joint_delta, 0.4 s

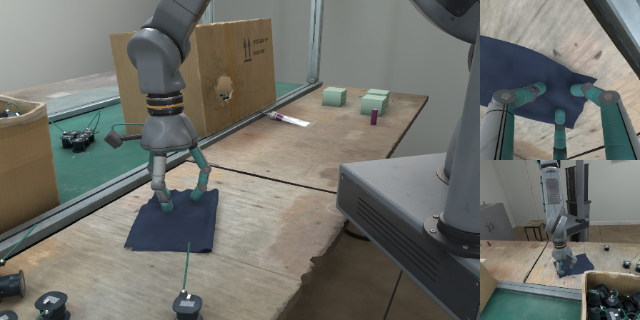R joints -60 47 99 -7 44 76, 299 440 777, -7 -4 -100, 86 -50 -4, 48, tips 0 -34 147, 24 14 146, -29 17 147. Torso joints 466. Camera -405 523 1115, 90 -26 -36, -27 -96 0

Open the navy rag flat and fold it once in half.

R503505488500518488505t500500500i507504501m500500500
